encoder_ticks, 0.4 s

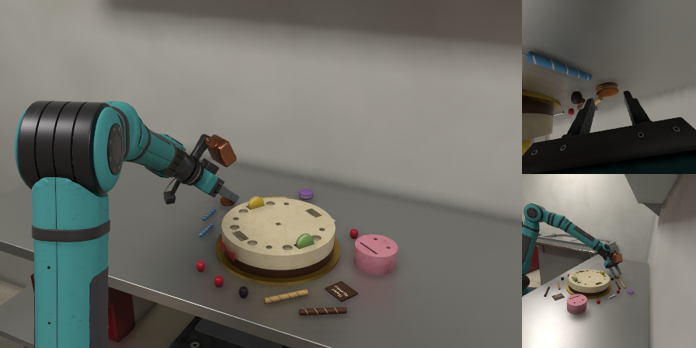R joints -20 13 105 -60 43 91, 853 148 832, 65 -39 -65, 51 86 0, 51. Camera -293 -430 1489, 83 35 -43, 39 -92 1
1821,2202,3248,1360,2533,3080,51

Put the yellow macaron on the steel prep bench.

1867,2160,3223,1631,2458,2692,52
